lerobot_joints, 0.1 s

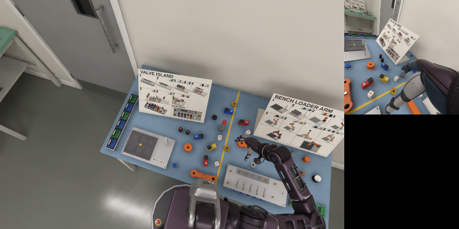R joints 18 60 -21 124 78 -67 14, 392 -162 1057, -21 29 -93, 83 56 -2, 81, tips 13 -11 103, 20 89 104, 5 90 105, -8 34 56, -18 33 50. Torso joints 802. Base. Camera 50 49 2076, 38 15 -91, 29 -96 -3
{"j1.pos": 18.4, "j2.pos": 59.5, "j3.pos": -21.4, "j4.pos": 124.3, "j5.pos": 78.2, "j6.pos": -66.8, "j7.pos": 13.8, "grip.pos": 100, "thumb_x.pos": 12.7, "thumb_y.pos": -10.6, "thumb_z.pos": 103.2, "index_x.pos": 19.9, "index_y.pos": 88.9, "index_z.pos": 104.3, "middle_x.pos": 5.3, "middle_y.pos": 89.6, "middle_z.pos": 105.3, "ring_x.pos": -8.5, "ring_y.pos": 33.8, "ring_z.pos": 55.8, "little_x.pos": -17.6, "little_y.pos": 33.1, "little_z.pos": 49.7, "t1.pos": 801.6, "forward.pos": 0.0, "left.pos": 0.0, "turn_left.pos": 0.0}

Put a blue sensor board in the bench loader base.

{"j1.pos": 30.0, "j2.pos": 50.7, "j3.pos": -35.9, "j4.pos": 124.7, "j5.pos": 70.2, "j6.pos": -68.2, "j7.pos": 24.2, "grip.pos": 100, "thumb_x.pos": 12.5, "thumb_y.pos": -10.3, "thumb_z.pos": 103.3, "index_x.pos": 19.9, "index_y.pos": 89.0, "index_z.pos": 104.3, "middle_x.pos": 4.8, "middle_y.pos": 89.6, "middle_z.pos": 105.3, "ring_x.pos": -8.6, "ring_y.pos": 33.9, "ring_z.pos": 55.6, "little_x.pos": -17.2, "little_y.pos": 32.6, "little_z.pos": 50.1, "t1.pos": 802.2, "forward.pos": 0.0, "left.pos": 0.0, "turn_left.pos": 0.0}
